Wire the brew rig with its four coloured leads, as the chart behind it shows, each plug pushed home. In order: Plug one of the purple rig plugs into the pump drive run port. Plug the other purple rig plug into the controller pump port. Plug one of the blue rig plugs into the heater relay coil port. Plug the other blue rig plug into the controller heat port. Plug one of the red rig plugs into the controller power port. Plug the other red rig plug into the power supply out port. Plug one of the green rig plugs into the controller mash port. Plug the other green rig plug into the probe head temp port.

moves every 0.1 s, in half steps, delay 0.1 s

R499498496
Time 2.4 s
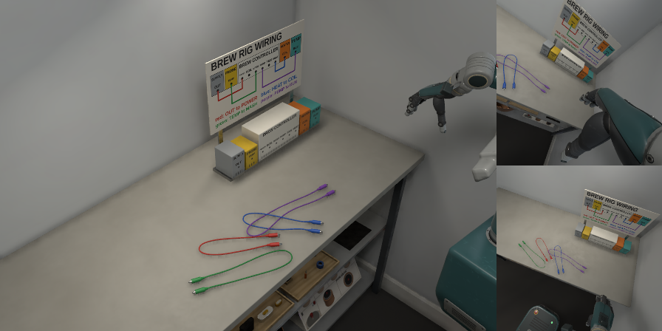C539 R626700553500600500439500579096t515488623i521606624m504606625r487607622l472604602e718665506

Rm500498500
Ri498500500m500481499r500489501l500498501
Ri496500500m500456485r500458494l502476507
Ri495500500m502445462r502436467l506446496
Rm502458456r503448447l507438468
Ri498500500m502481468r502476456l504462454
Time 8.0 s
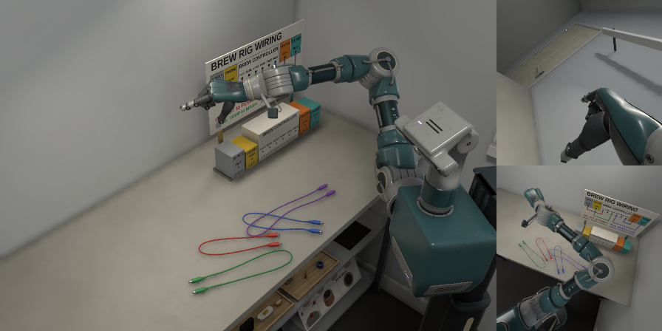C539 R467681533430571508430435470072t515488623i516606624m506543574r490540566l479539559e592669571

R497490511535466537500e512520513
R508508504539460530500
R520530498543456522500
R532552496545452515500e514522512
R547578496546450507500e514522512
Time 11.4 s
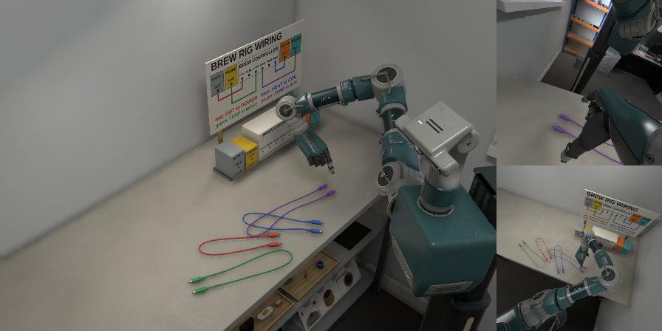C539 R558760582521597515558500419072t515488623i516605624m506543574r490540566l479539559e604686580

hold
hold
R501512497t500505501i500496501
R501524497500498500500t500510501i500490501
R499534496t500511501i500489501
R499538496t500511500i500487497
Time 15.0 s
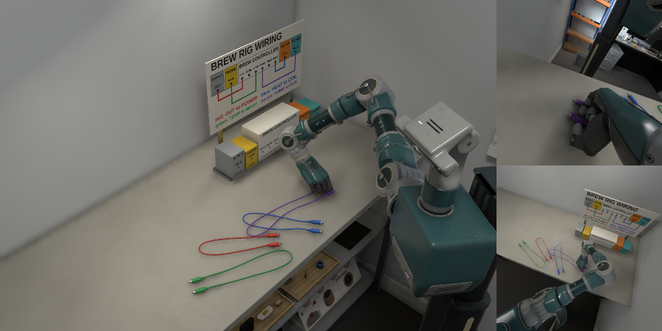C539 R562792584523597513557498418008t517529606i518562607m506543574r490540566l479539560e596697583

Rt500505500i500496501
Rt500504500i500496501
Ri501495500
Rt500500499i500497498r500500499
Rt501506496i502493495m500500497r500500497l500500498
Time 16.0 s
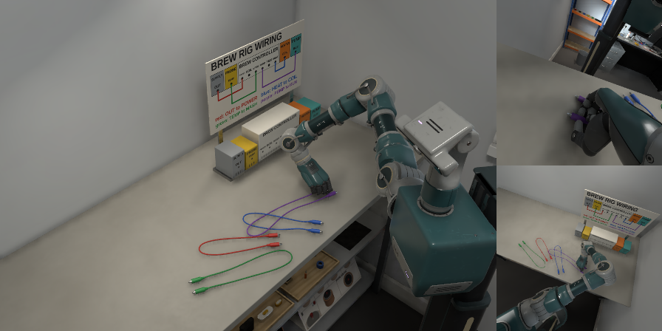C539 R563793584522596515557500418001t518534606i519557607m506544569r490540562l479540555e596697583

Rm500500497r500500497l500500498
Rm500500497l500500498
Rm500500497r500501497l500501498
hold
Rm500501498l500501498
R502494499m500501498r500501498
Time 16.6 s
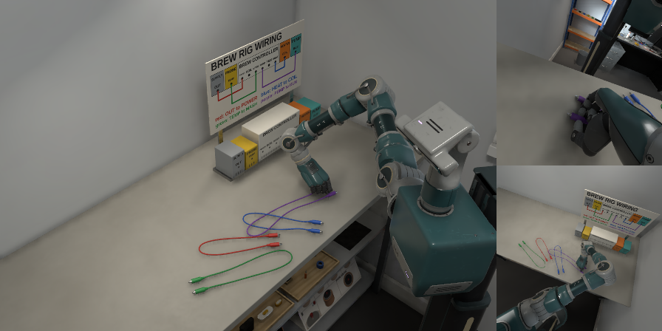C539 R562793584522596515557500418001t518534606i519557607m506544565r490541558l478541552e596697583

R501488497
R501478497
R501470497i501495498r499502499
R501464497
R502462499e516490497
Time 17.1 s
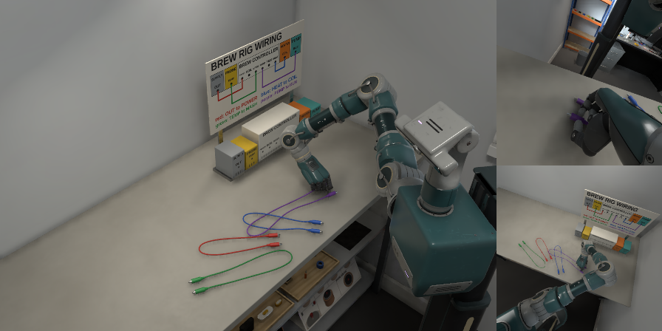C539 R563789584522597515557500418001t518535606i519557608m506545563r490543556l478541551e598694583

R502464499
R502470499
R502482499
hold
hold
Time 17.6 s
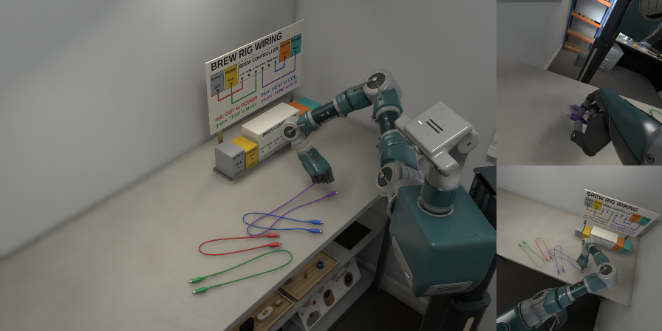C539 R563782584521597515557500418001t518535606i519557608m506545563r490543556l478541551e600691582

R507498515500494500500
R514498531500486500500
R524496551500472500500
R528496563500458500500
R533492573500448500500
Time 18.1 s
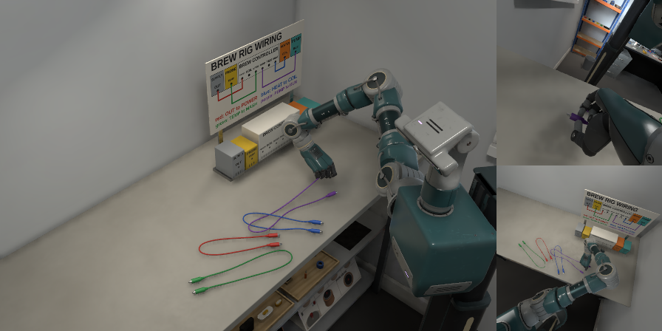C539 R566781594518597518571500429001t518535606i519557608m506545563r490543556l478541551e601690581

R535492579500444500500t501507497i501493497
R536492583501442502500t500506497i500495497m500501499
R536492583500442500500t501507497i501494497
R534492584500442500500t501508496i501492496
R534492582500442500500t501510495i502491495
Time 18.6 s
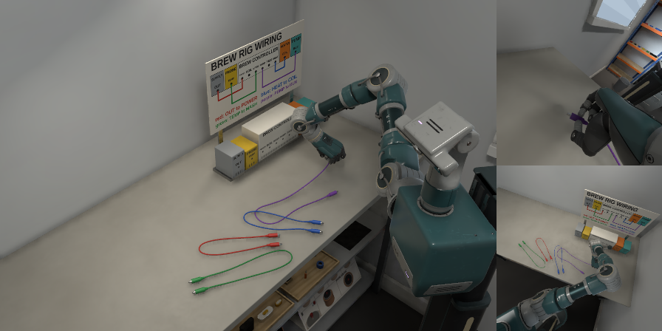C539 R575780615507597523596500472002t518535606i519557608m506546562r490543556l478541551e603685579

R534494582500442500500t501511494i502490494e520484492
R534494584500440500500t501512493i502489493
R532494584501440502500t501513493i502488493
R533494586501442502500t501514492i502487492
R527498586500442500500
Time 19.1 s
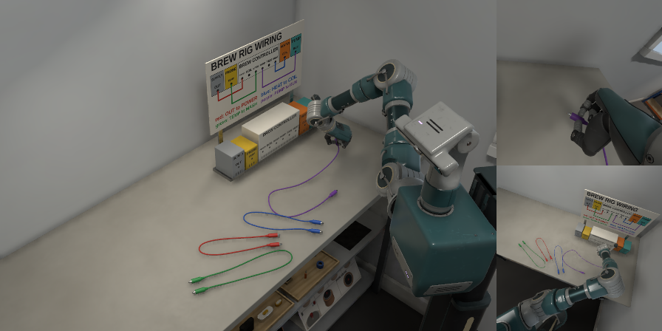C539 R582779637495597523597500522001t518535606i519557608m506546562r490543556l478541551e609680577

R519504586500442500500
R510508585501442502500
R505512582503446501500
R498512574502456499500e503538516
R492512561502466499500
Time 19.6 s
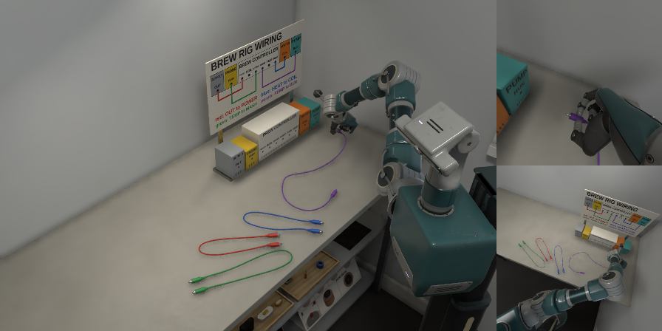C539 R585781657486597518579500562001t518535606i522557608m506546562r490543556l478541551e611682577

R486508544501478502500
R486504528
R489500512t502513493i499488493
R495500504t501508496i498492496
Rt501507497i498493497
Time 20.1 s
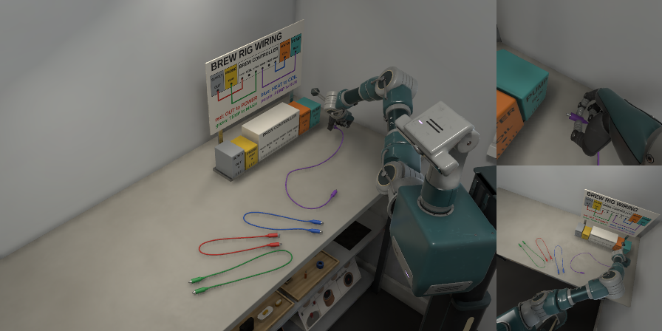C539 R583782665484597516570500571001t518535606i521557608m506546562r490543556l478541551e610688580

hold
Ri501494497
hold
R494498502500498500500
R482498510
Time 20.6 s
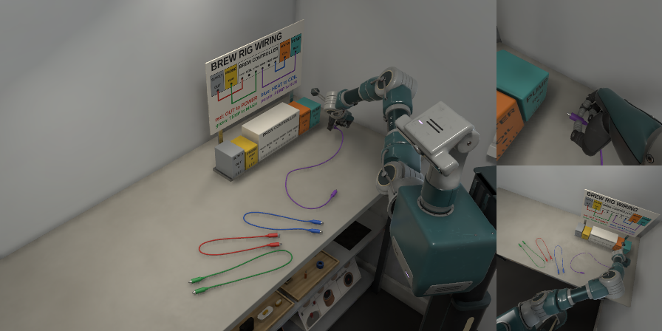C539 R583782666483597516570500571001t518535606i519557609m506546562r490543556l478541551e610688580

R470498518500496500500
R465498523500496500500
R466496525
R471498522
R476500518
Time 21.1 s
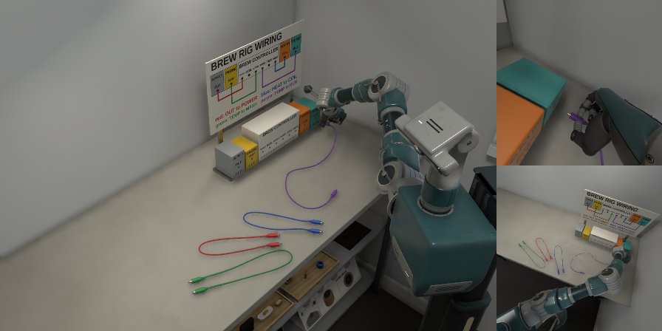C539 R575782671483597515568500573001t519535606i519557609m506546562r490543556l478541551e606693582

R482498516
R487498512
R490498507
R491498505
R492498502
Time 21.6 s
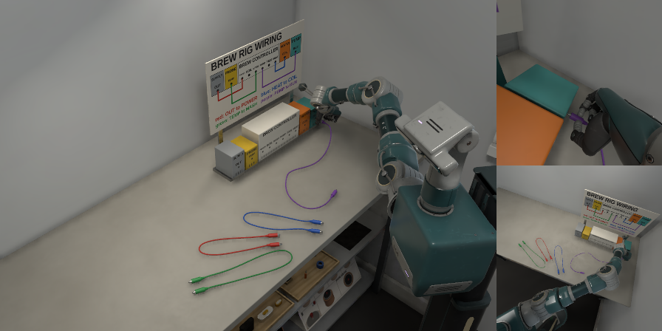C539 R571782675483597515568500573001t519535606i519557609m506546562r490543556l478541551e602698584

R494500502
R494500502
R494500502t501508496i501493496
Rt502509495i501492495
Rt502511494i501490494
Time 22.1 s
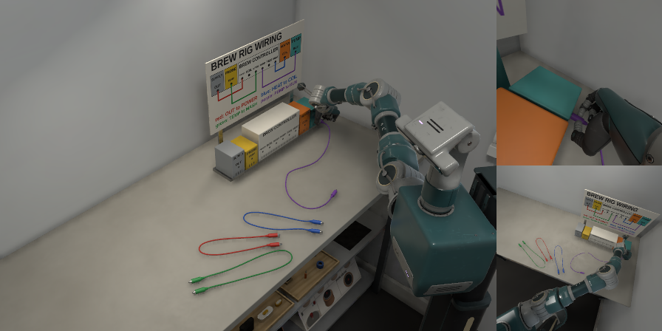C539 R570782676483597516569500573001t518535606i519557609m506546562r490543556l478541551e600700584

Rt503512494i502489494
Rt503513493i503488493
Rt503517490i503485490m500500501
R496498501t504522486i505480486
R493498504t504523485i505479485
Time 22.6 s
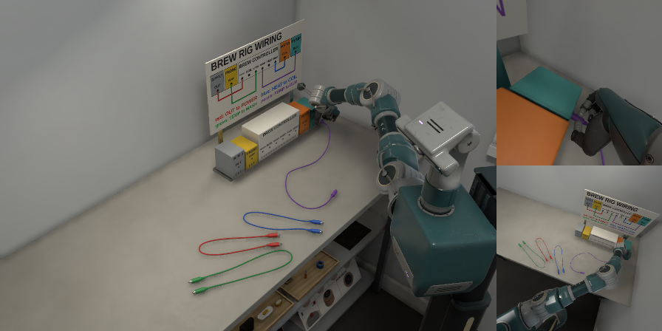C539 R570782676483597516568500573001t518535606i519557609m506546563r490543556l478541551e600700584

R489498505
R487498504
R487500506
R485500507500498500500i505479484
R487500506
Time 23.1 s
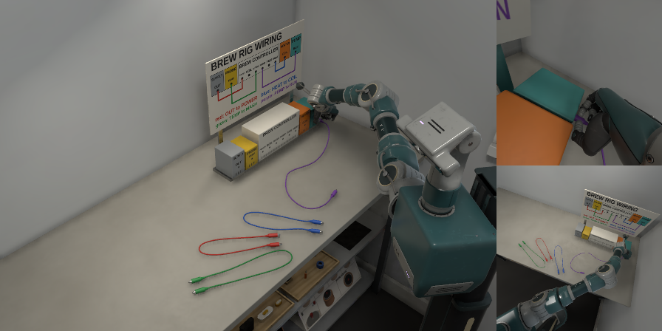C539 R569782678483597515568500573001t517535606i518557609m506546563r490543556l478541551e599702584

R485500507
hold
Rt504522486i505478484
hold
hold
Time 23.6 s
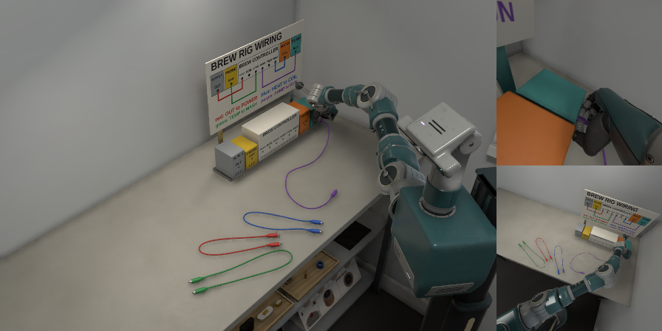C539 R569782678483597515568500573000t515536606i518557609m506546563r490543556l478541551e598703584

R496502499
R503502495
hold
hold
R497500497
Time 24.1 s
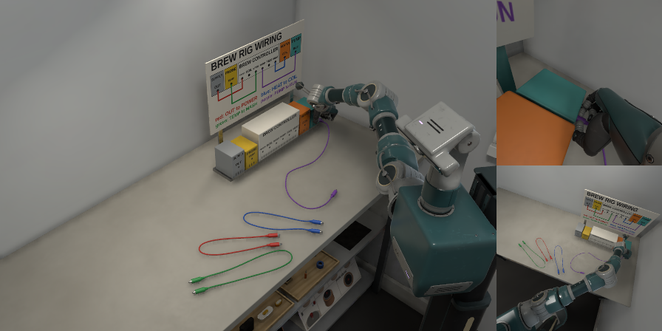C539 R569782678483597515568500573000t516536606i519556609m506546563r490543556l478541551e599702584

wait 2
Rt502512494i502488493
Rt499500500i500499500
Rt499499500i499501500
Rt499498500i497502500
Rt500498500i499502499
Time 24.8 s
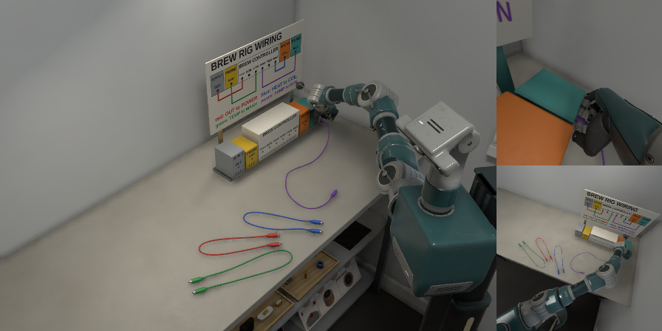C539 R569782678483597515568500573002t515535606i520557609m506546563r490543556l478541551e599702584

Rt500497501i499502500
Rt501492501i498508499m500499504r500498504l500500502
Rt501494501i498508499m500498507l500499503
Rt502498500i500505499m500498507r500498507l501497504
Ri500500499m500500506r500500504l501498505
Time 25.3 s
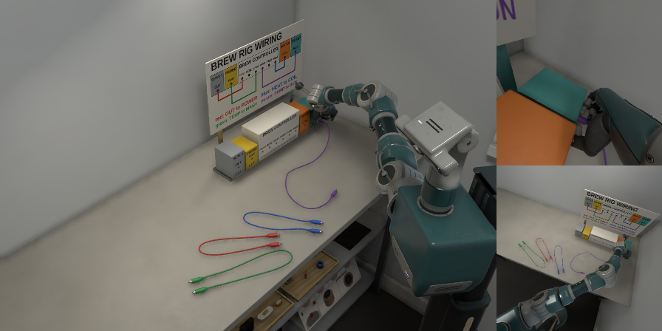C539 R568782678483597515568500574012t516527607i517565608m506544567r490542558l478541553e599702584

R503490495i500499500m500500504r500500504l500500503
R506478494i500499500m500500503l500500503
R509464482500504500500r500500502
R510456465500506500500m500500501r500500502l501500502
R507458443500516500500
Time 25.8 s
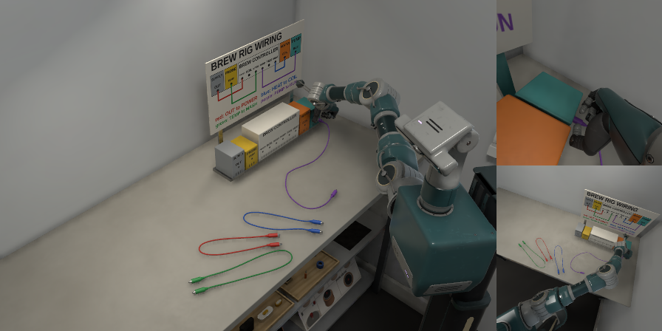C539 R570778676483597516569500572011t517529607i518566608m506543574r490541564l478539558e602696583

R504468419500526500500r500499501e525456486
R499482396500538500500e521464487
R498492379500544500500
R498498373500548500500
R497502371500548500500
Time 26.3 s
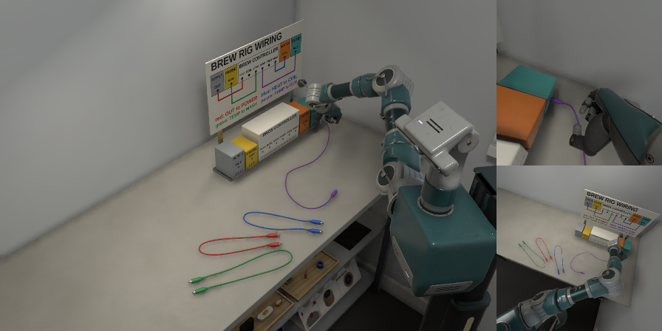C539 R571772656487597520584500554011t517529607i518566608m506543574r490540566l479539559e608686580

R495504370500550500500
R492504368498550501500
R494504366498550501500e496502501
R496504365498550501500e497506503
R496504367500550500500e497510505
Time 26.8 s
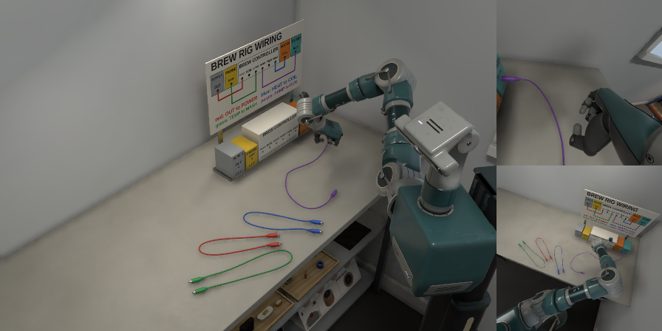C539 R570772624496597525599500514011t517529607i518566608m506543574r490540566l479539559e608681577

R494506368500550500500e492514507
R493508370498548501500e490518509
R497510377498546501500
R499514389498544501500
R498520400497538499500
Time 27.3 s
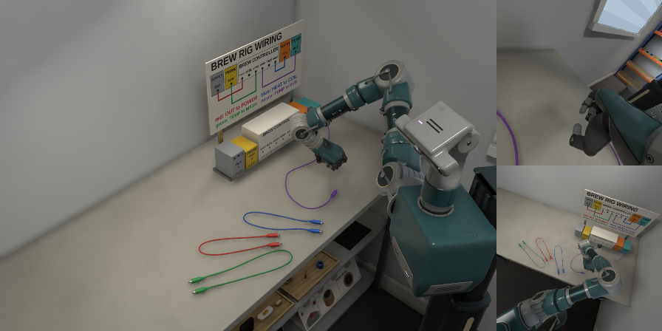C539 R569773592506597525596501473011t517529607i518566608m506543574r490540566l479539559e607683578

R497526417497532499500
R498530432500524500500
R498528448500518500500
R499522463498510501500
R500514475
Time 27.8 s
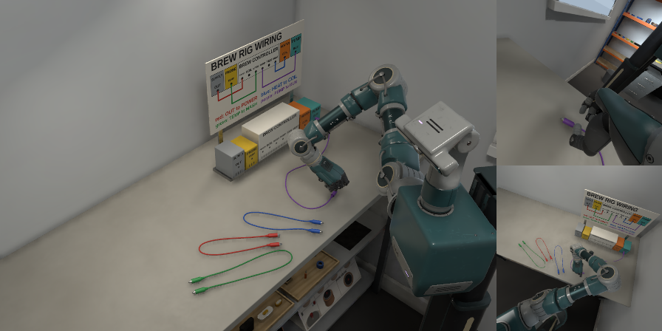C539 R569779573513596523587500450011t517529607i518566608m506543574r490540566l479539559e603687580

hold
hold
hold
hold
R505516511
R511532522
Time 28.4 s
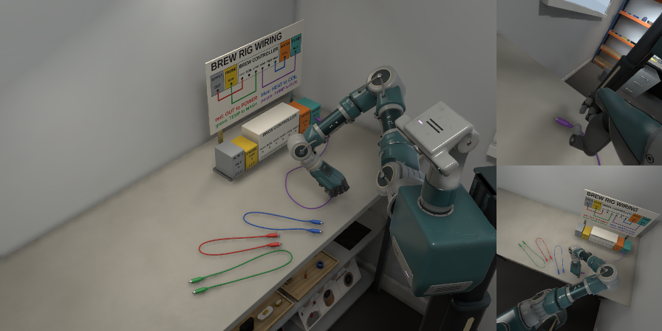C539 R569781570513597522586500449011t517529607i518566608m506543574r490540566l479539559e602688581

R514544525
R512546519
R507540510
R505530503
R501516497
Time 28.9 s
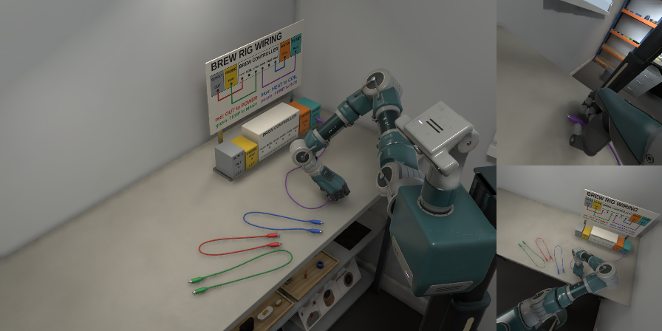C539 R572791575514597522586500449011t517529607i518566608m506543574r490540566l479539559e600691582

R501506497
hold
hold
Rt500505500i501495500
hold
hold
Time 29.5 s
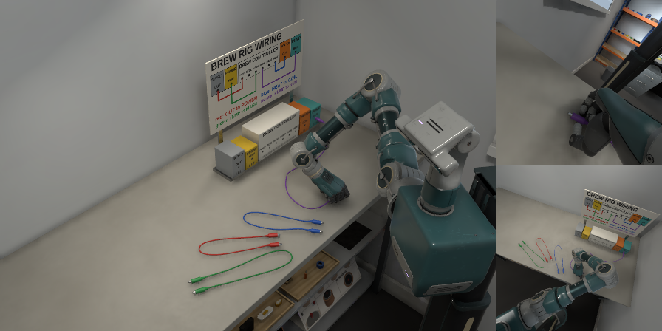C539 R572793575513597522586500449010t518529606i518565608m506543574r490540566l479539559e599692582

Ri500495500
hold
Rt499501501i500496501
Rt500500499i500498499
Rt500506497i501494496m500500498r500500498l500500498
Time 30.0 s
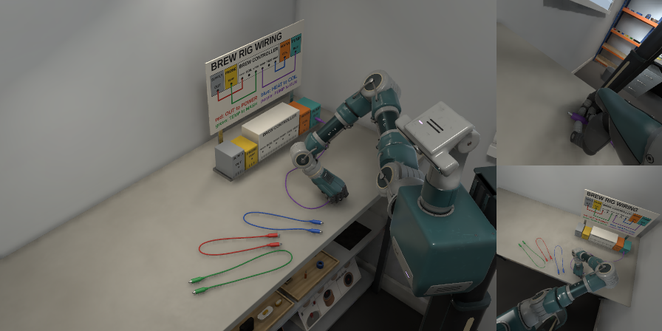C539 R572793575513597522586500449003t518533606i518558608m506543574r490540566l479539559e599692582

Rt501511494i502490493m500500497r500500497
Rt501512494i502490494m500500497l501500497
R499496498t501512495i502488495m500500497r500500497
R499492496t501508497i502492497m500500497r500500497l501501498
R499482498t501504499i501495499m500500497l500500498
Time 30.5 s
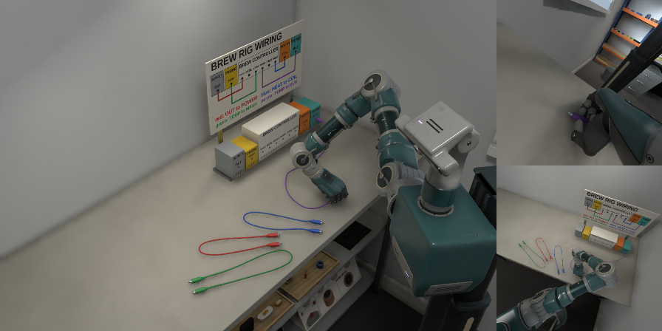C539 R572793575513597522586500449000t518535605i519557607m506543570r490540562l479540556e599692582

R501474497m500500497r500500497l500500498
R501468497i500495497m500500497l500500498e515486495
R501464497m500500497r500501497l500501498e517486495
R501462497e517486495
R501466497m500501498r500501498l500501498
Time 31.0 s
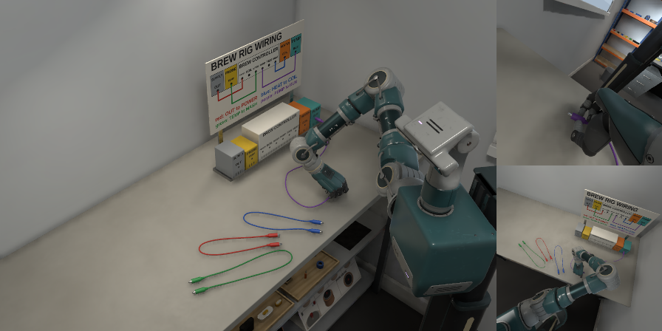C539 R572786575513597522586500449001t518535606i518557608m507544565r490541558l478540553e603688581

R499478498
R500490500
Rt500505498m500501499r500501499l500501499
hold
hold
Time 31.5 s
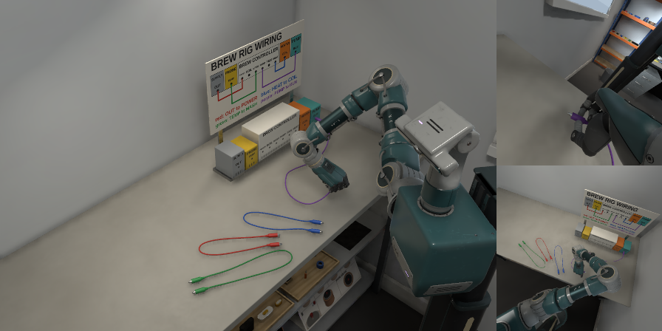C539 R571782575513597522586500449002t518535606i518557608m506545563r490542556l478542551e604687580

R493498513500496500500
R486494528500488500500
R478492544500472500500
R473492555500458500500
R471492561500450500500
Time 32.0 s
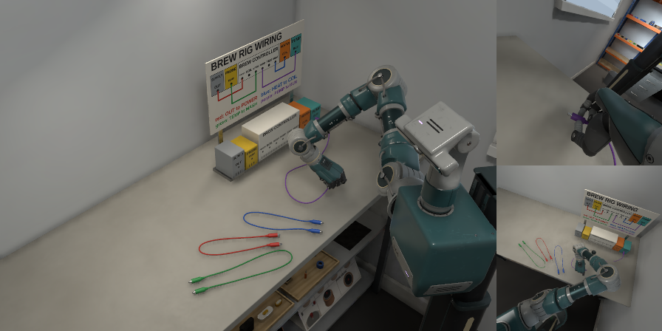C539 R568781582510597523592500460002t518535606i518557608m506545563r490542556l478542551e602688581

R470492566501446502500t501506497i501493496r500501500
R471492570501444502500t501508496i501492495
R474492571503444501500t501509496i502491495
R474492571502444499500t501511495i502490494
R471494570500444500500t501512494i502489493e504498499
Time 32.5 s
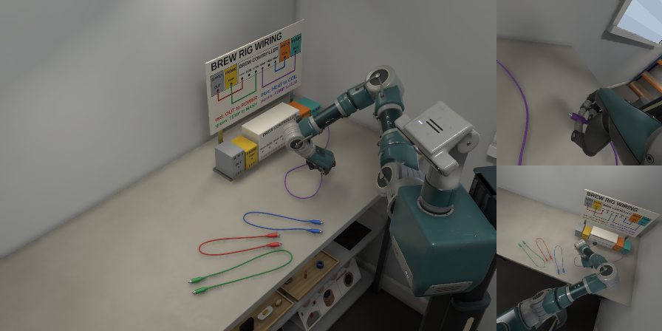C539 R560780600498597525600500507001t518535605i519557607m506545563r490543556l478542551e601687580

R469496568500444500500t502512494i503488493
R469498568501446502500t502513494i503487493
R473502567501446502500
R477506566501448502500
R481510558502454499500
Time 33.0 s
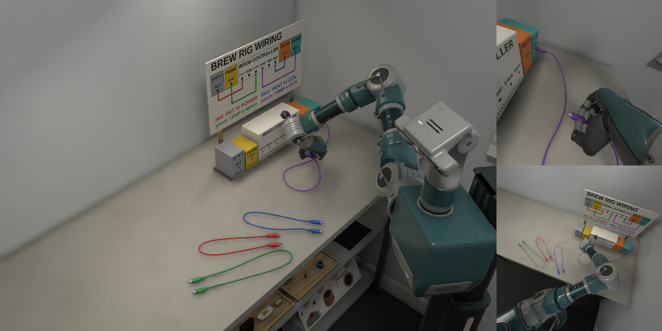C539 R553780616488597521588500548001t518535606i518557607m506545563r490543556l478542551e602686580

R483510552502466499500
R482508537501480502500
R485504526501492502500
R491502511t502511494i503489493
Rt501507497i501493496m500500499r499501499
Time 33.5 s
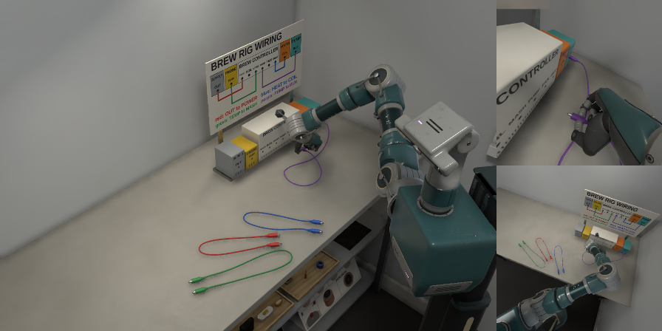C539 R548782627483597517573500568001t518535606i518557608m506545563r490543556l478542551e601687580

Rt501505498i501494497
hold
hold
Rt501506497
hold
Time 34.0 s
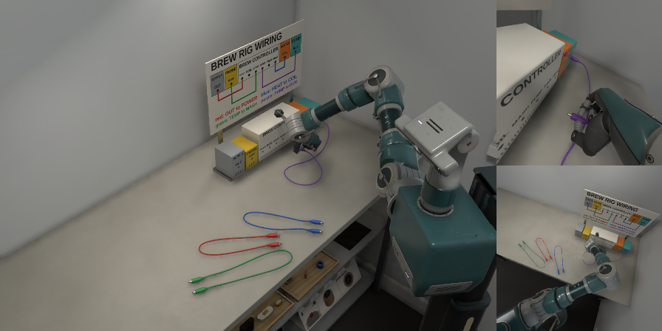C539 R547782628483597518573500568002t518535606i519557608m507545562r489543555l478542551e601687581

R495498504
R483498514
R472500523
R467500529
R469500528
R472498523
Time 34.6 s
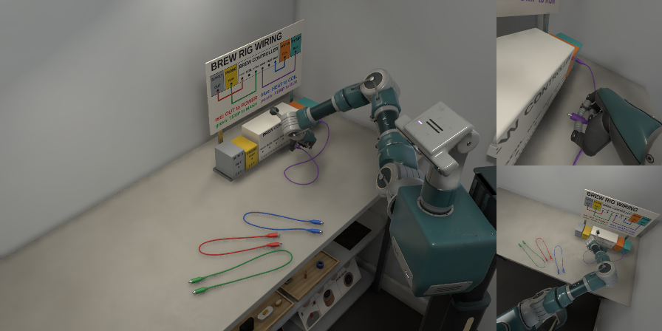C539 R542782632483597518573500568002t518535606i519557608m507545562r489543555l478542551e598692582

R475498520
R481498519
R485498513
R490498509
R493498504501500502500
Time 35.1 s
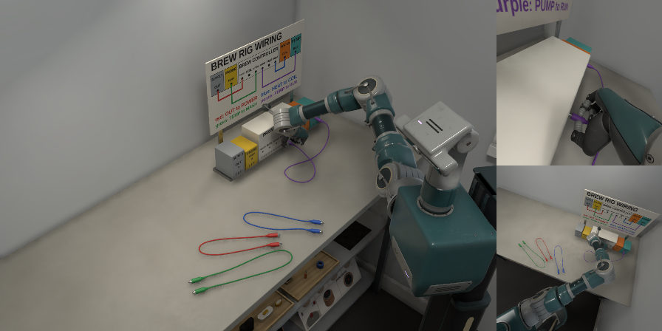C539 R536782638483597517573500568002t518535606i519557608m507545562r489543555l478542551e594698583

R495498504
R495498504
R495498504t501507497m500500501
R495500504t501508496i501492495
Rt502510496i502491495
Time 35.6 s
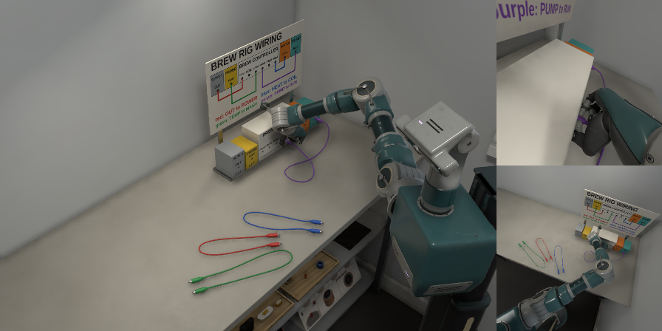C539 R535782640483597518573501568002t518535606i519557608m507545562r489543555l478542551e593699584

Rt502511495i502489494
Rt502512494i502488493
Rt503513493i502487492
Rt503516491i502485490
R494498500t504520488i502480486
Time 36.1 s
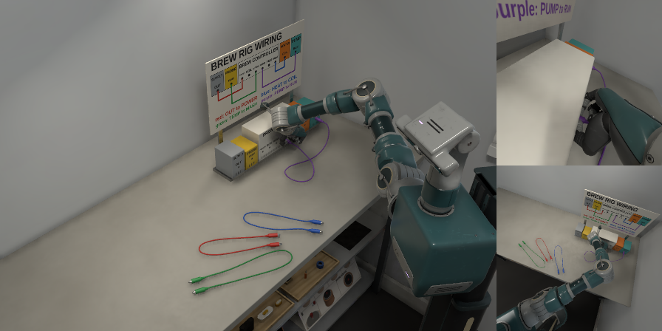C539 R535782640483597518573500568000t518536606i521557608m506545563r489543555l478542551e593700584

R492498502t504521487
R489496505
R487496506i505479486
R486498509
R488498508
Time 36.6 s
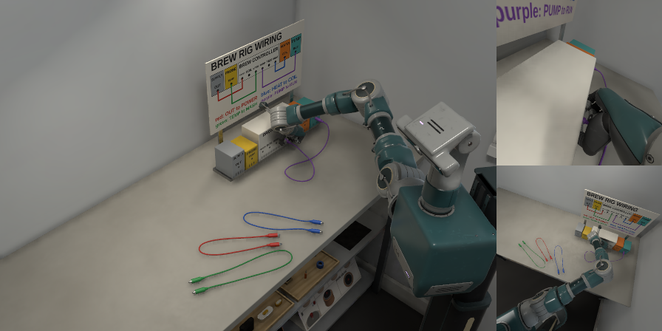C539 R533782641483597518573500568000t517536605i518557608m506545563r489543555l478542551e592701584

R487498506
R486498509
hold
hold
R487500506
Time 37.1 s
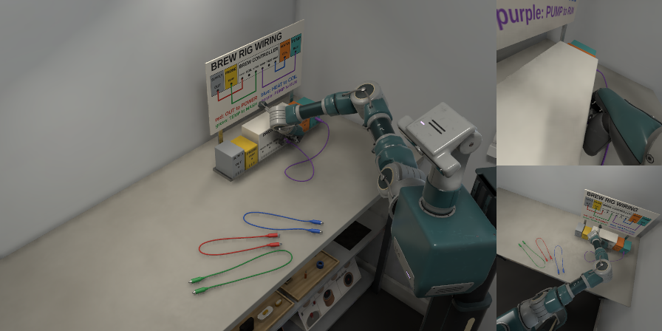C539 R533782641483597518573500568000t515537605i518557608m506545563r489543555l478542551e592703584

hold
R494498502
R500498500
R501498497
Rt505521487i505479485
hold
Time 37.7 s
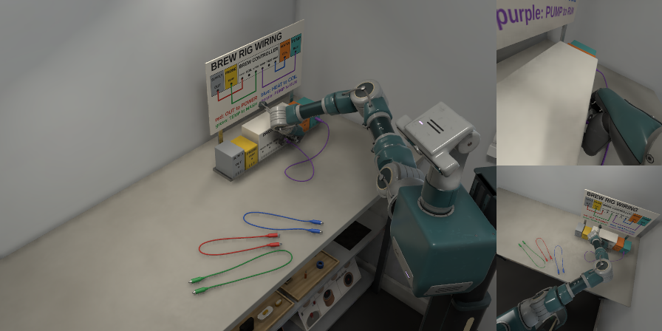C539 R533782641483597518573500568000t516536605i518557608m506545563r489543555l478542551e592701584

hold
Rt502511494i502488494
Rt501500500i500499500
Rt500499500i500501500
Rt501498500
Rt501498500i500501499
Rt501497501i500502499
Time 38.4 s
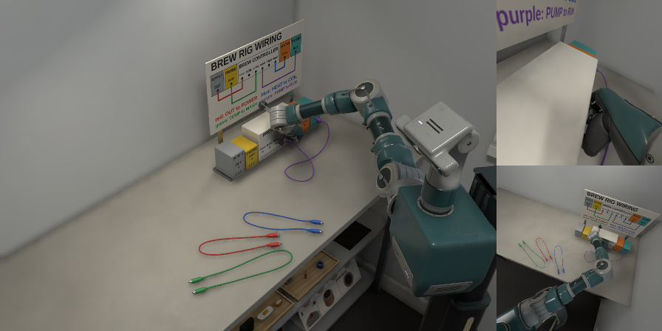C539 R533782641483597518573501568002t516535606i518559609m506545563r489543555l478542551e592701584

Rt500493500i499507499m500499504r500498504l501498503
R501498497t500495501i499507500m500498507r500499503l500499503
Rt501498500i500504500m500498507r500498507l501498506
Rm500500506r500499504l500499503
R503490497i500499500m500500505
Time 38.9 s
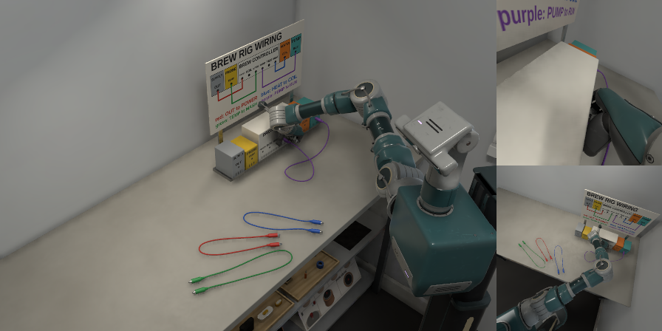C539 R533782641483597518573501568011t517529606i518566608m506543570r490541561l478540555e592701584

R506478494r500500502l500500502
R509462482500506500500
R513452467500516500500r500500502e512488498
R513456448500530500500r500500502l501500502e506498500
R513466433502546499500e496510501
